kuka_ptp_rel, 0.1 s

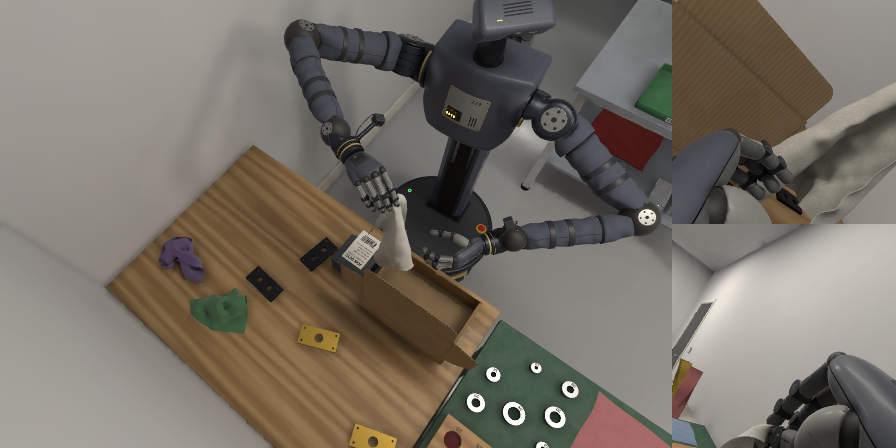R joints 123 42 -113 102 61 12 61, 566 17 503, 28 78 -56, 36 46 81, 0, tips 15 43 124, 21 54 126, 3 48 126, -13 47 122, -28 49 109. L joints 46 70 -71 125 125 12 29, 492 113 260, 14 -99 -8, -99 -14 0, 45, tips 15 -17 125, 21 -77 126, 4 -77 125, -12 -77 122, -28 -79 109. Torso joints 729. Base. Camera 1016 226 1386, -34 -29 -89, -56 82 -5

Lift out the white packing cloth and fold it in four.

R: PTP_REL {A1 -0.07, A2 -0.03, A3 0.14, A4 0.03, A5 0.00, A6 -0.14, A7 -0.03}
L: PTP_REL {A1 -0.24, A2 0.07, A3 0.24, A4 0.01, A5 -0.27, A6 -0.07, A7 0.25}
L: GRIP(44.4)
